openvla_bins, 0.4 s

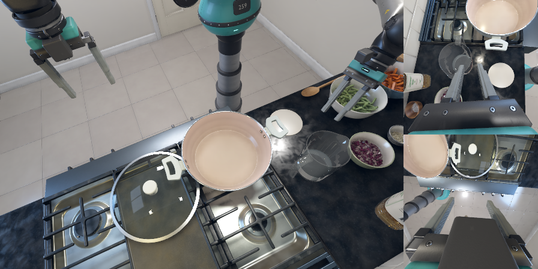R -252 -112 485, 9 52 85, -91 38 -14, 80. L 371 -63 606, -37 76 53, -55 -64 54, 32. Camera 720, -9 -53 -84

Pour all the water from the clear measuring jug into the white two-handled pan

128 128 128 128 128 128 255 110 158 148 128 128 128 100
